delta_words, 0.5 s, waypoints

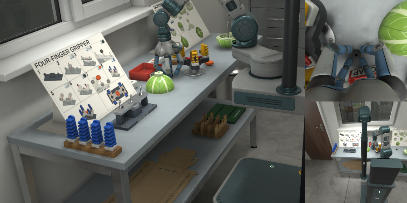R 21 682 1899, 7 100 1, -99 6 8, 36, tips 0 -28 158, 27 0 157, 0 27 157, -28 0 157. Base. Camera 706, -3 40 92, 100 9 0

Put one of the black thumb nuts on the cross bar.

R down 5 tipaway 0 close 8t500505500i496500500m500496500r505500500 B500500500
